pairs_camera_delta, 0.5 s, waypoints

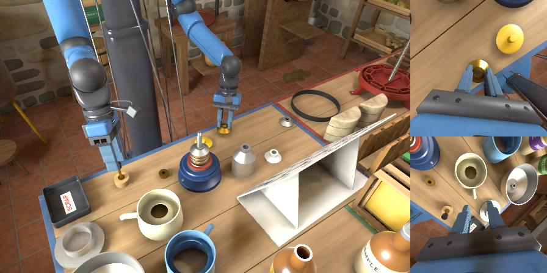R -227 63 734, 14 89 43, 2 43 -90, 39. L 75 -49 1110, -6 87 50, -97 -17 17, 28. Base. Camera 776, 1 -72 -69

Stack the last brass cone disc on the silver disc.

R: position x=+0 y=-1 z=+0 | L: position x=-48 y=-36 z=-192 rotation rx=+0.0 ry=+4.7 rz=+4.5 grip=-28 | base forward=+0 left=+0 turn_left=+0.0
